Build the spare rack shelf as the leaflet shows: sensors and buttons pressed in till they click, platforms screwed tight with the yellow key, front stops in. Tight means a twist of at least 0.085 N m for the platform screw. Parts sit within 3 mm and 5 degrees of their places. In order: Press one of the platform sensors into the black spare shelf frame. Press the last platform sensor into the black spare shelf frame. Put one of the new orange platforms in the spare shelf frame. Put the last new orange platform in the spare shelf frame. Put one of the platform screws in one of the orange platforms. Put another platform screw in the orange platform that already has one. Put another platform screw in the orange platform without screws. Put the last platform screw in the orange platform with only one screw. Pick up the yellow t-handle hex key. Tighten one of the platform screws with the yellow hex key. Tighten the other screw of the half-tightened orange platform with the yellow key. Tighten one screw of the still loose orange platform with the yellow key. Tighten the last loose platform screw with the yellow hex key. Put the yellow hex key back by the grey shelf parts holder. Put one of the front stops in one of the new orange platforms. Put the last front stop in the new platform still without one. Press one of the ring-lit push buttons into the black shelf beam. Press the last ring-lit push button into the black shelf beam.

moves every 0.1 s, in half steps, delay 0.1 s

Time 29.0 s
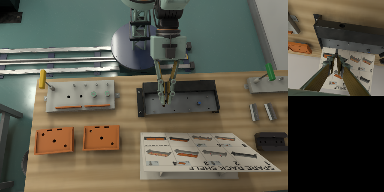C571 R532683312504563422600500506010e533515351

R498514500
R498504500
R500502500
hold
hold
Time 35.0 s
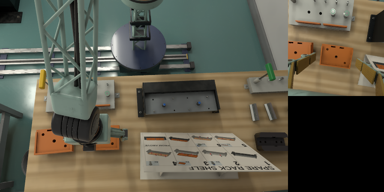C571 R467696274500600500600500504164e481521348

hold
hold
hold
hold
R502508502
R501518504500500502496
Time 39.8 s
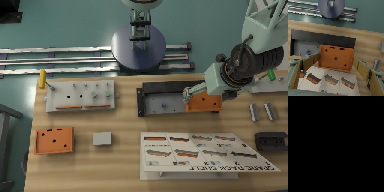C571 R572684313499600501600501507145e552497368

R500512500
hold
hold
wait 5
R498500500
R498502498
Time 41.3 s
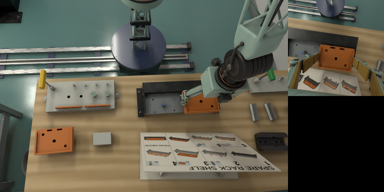C571 R571689313500600500600500507145e553501365

R500506500
R500508500
R500508500
R500506500
R500506500
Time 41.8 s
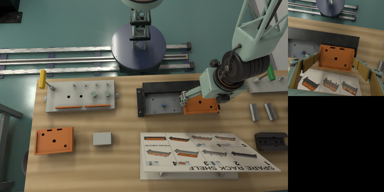C571 R571692313500600500600500507145e553503364

R500506500
R500506500
hold
hold
hold
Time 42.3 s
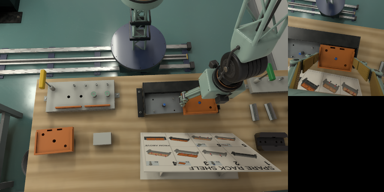C571 R571694313500600500600500507145e554504363

R500500500500500500515
hold
R500500500500500500510
hold
hold
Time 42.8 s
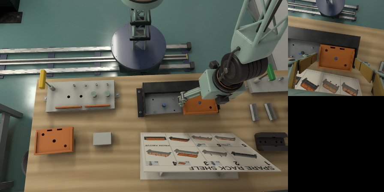C571 R572694313500600500600500507161e554504363

R500498500
R500492500
R500482500
R498474500
R496464499
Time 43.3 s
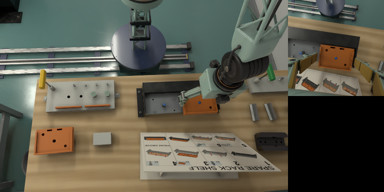C571 R572692313500600500600500507156e554503364

R486460496500500500503
R453468487
R418482478502498500500
R395492473
R391496472
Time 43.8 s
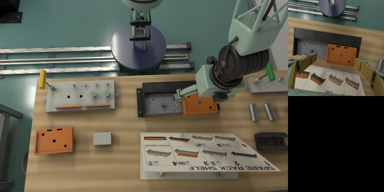C571 R563684310500600500600500508159e546497366

R391498470
R391500468
R391500470500500502504
R391498472
R389500472
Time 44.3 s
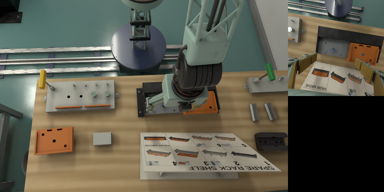C571 R535684302501600501600499508159e526497361

R389500470
R391500470497500504497
R391500472
R391502472
R389502470
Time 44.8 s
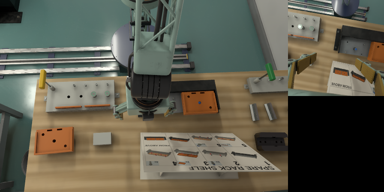C571 R507683295501600500600499509160e507500359

R391502470
R391498470
R391500470499498504500
R391502470499498504505
R391502470
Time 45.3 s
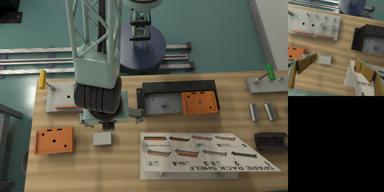C571 R478683287501600501600499509160e488504357

R389500470
R391500472
R391502470
R391502470
R391504472
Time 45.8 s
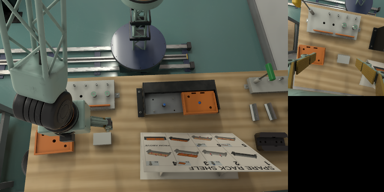C571 R450684279501600501600499510165e471512355

R391508470498500502503
R395514471
R411532475
R436548483497498504500
R467550489497498504496
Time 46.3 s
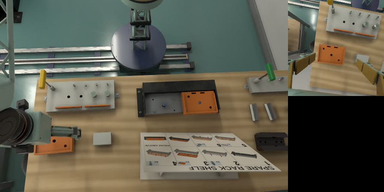C571 R423687272502600501600498510168e455525354

R488540496
R500524500
R502514500497500504507
R502504500
hold
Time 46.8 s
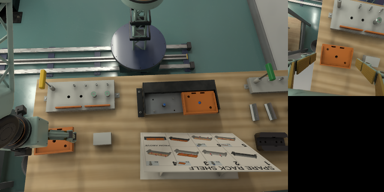C571 R419696271500600500599500511164e452532351

hold
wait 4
R502510502
R503520505500500500496
R503524505
R502518502500500500493
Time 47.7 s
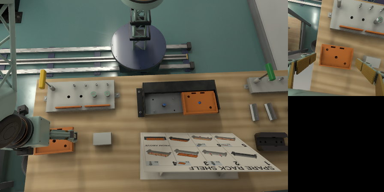C571 R419698271500600500599500511164e452533351

R500512500
R500508500
R500504500
R500500500500500500473
hold
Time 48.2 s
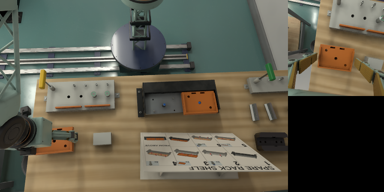C571 R420700271500600500599500511157e452534350

hold
hold
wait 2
R500484502
R500466500
R500436500
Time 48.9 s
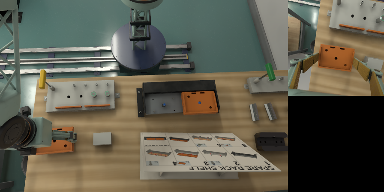C571 R420700271500600500599500511145e452534350

R506416503500502500500
R531414512
R561426525
R586452535
R599470541
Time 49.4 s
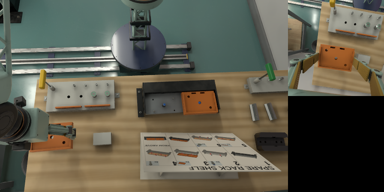C571 R425682274500600499600500510145e457518356

R603486543
R603492543
R603494543505502497500
R603496543
R603498539
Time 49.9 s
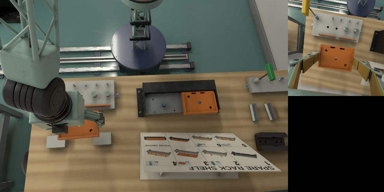C571 R451678285499600499600501509145e473504360

R603498539
R606498537
R606498535502500498500
R606498534
R607498532
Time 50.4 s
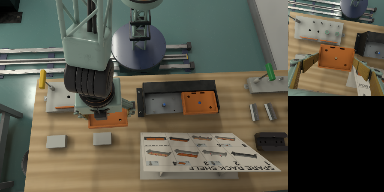C571 R478678295499600499600501508145e489497362

R607498530
R609498530
R609498528503502496500
R609498526
R607500526
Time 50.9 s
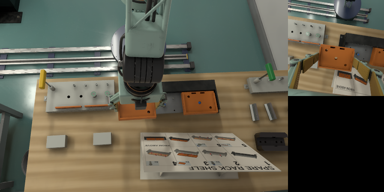C571 R505678303499600499600501508145e507492364

R605504525
R596512524
R580524520
R549530511
R518530503
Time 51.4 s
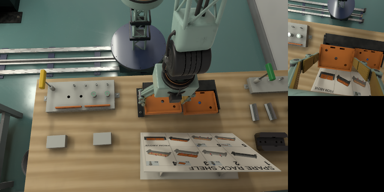C571 R530681309499600500600501507145e525492365

R500522498
R498512500500502498500
hold
R500498500
hold
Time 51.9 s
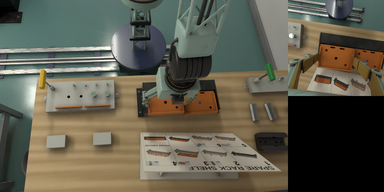C571 R533686310500600501600500507145e526496362

hold
hold
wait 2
R500500500
R500506500498498500500
R500510500
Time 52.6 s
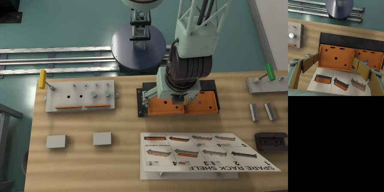C571 R533687310500600500600500507145e526496362

R500510500
R500506500
R500506500
R500506500
R500508500
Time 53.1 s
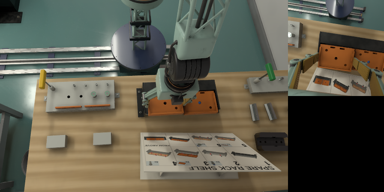C571 R533689310500600500600500508145e526498361

R500508500
R500508500
R500506500
R500506500
hold
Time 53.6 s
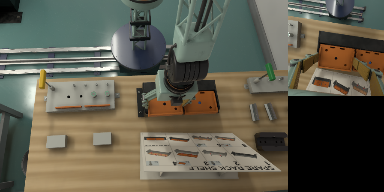C571 R533692310500600500600500508145e526500359

R500502500
hold
hold
R500500500500500500515
hold
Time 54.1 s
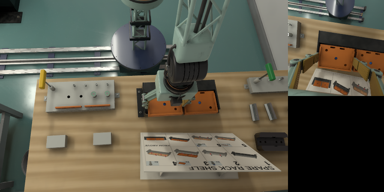C571 R533693310500600500600500508145e526501359

R500498500500500500510
hold
hold
hold
R500500500
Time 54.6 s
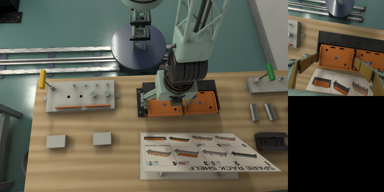C571 R533692310500600500600500508156e526500359

R500494500
R500488500
R500478500500500500506
R500470502500500500494
R500464502
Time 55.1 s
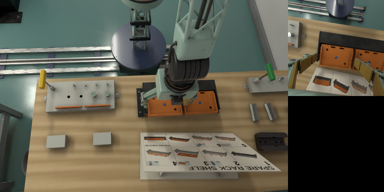C571 R533689310500600499600500508156e526499360

R487466506500500500470
R463476515
R433486529502500500468
R407492539
R396496546502502500473
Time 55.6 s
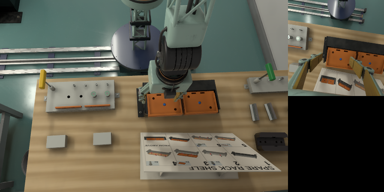C571 R523683314500600499600500508114e521492365

R392500549
R392500547502500500464
R390500547
R390500547502500502467
R392500549
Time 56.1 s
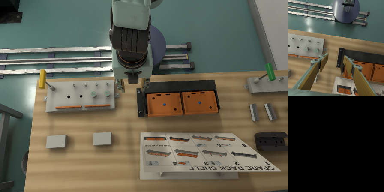C571 R495683326501600499600499508065e500488368

R394504547501502504469
R396512546
R418530537502500502482
R446550525
R474560510
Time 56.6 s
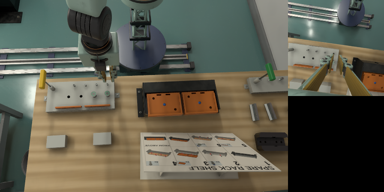C571 R471686337502600499600498507022e480488372

R492552503
R500534502
R500520500
R500510500
hold
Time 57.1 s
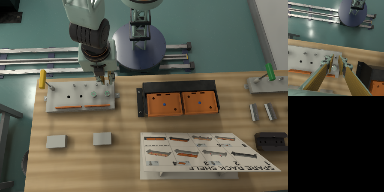C571 R469697337501600500600499507022e476497365

hold
hold
hold
hold
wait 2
R500508500
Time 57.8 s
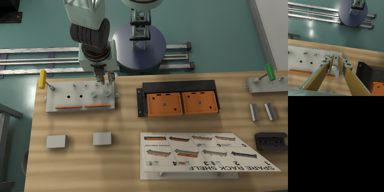C571 R469696337500600500600500507022e476497365

R500516498
R500520498
R500518500
R500512502
R500508500
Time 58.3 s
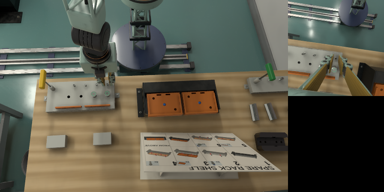C571 R469700337500600500600500507022e475500363

hold
hold
R500500500500500500478
hold
hold
hold
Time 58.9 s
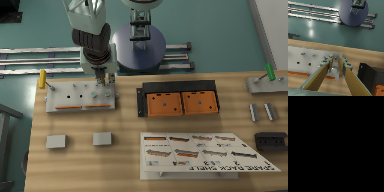C571 R469701337500600500600500507019e475501362

hold
hold
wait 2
R500484500
R500464500
R500438502
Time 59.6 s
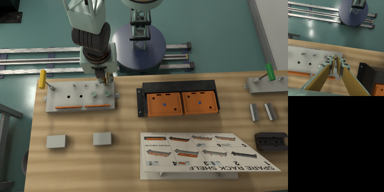C571 R469699337500600500600500507008e475500362

R504426499
R525418494
R553424485
R582444477
R599468474
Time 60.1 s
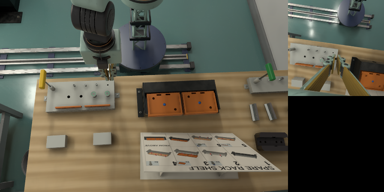C571 R476680336500600499600500507008e482485373

R607486471
R610494469
R611498472
R611500472
R611502472
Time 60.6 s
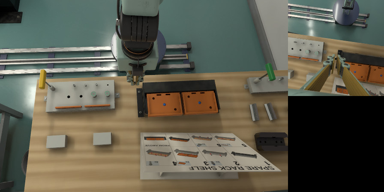C571 R503677329499600500600501507008e504483373

R609502471
R611502472
R611500472
R611502472
R609502471
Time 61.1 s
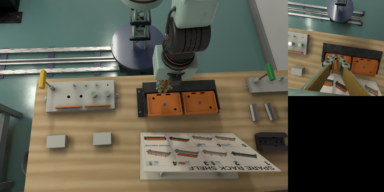C571 R531677321499600500600501507008e523485371

R609502471
R609500471
R611502472
R611502472
R611504472
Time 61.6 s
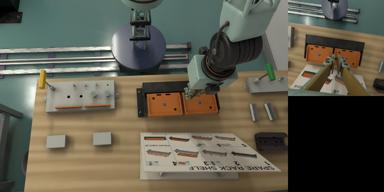C571 R559677315499600500600501507008e542490371

R607508471
R594520475
R576530481
R542536490
R517534494
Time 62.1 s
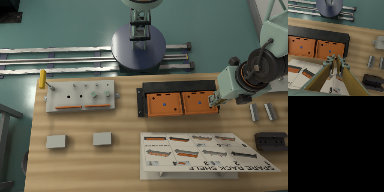C571 R582681309499600501600501507008e558498369

R500524500
R498514500
hold
R500502500
hold
